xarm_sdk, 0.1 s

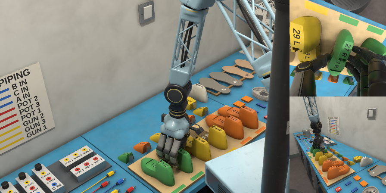R 510 143 61, 3 7 -100, -48 88 4, 45, tips 0 -33 176, 30 50 178, 0 35 180, -30 35 180. Camera -557 700 1067, 78 -33 -53, -44 -89 -9
arm.set_servo_cartesian([510.4, 143.3, 60.6, 177.6, 3.5, -151.7])
arm.set_gripper_position(253)
arm.move_thumb(0.0, -33.5, 175.6)
arm.move_index(30.3, 50.3, 178.1)
arm.move_middle(0.0, 35.2, 179.9)
arm.move_ring(-30.3, 34.5, 179.8)

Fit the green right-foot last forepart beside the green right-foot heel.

arm.set_servo_cartesian([511.0, 142.5, 51.5, 177.7, 3.7, -151.7])
arm.set_gripper_position(173)
arm.move_thumb(0.0, -22.1, 172.4)
arm.move_index(30.3, 50.4, 178.0)
arm.move_middle(0.0, 26.5, 178.3)
arm.move_ring(-30.3, 25.7, 178.1)
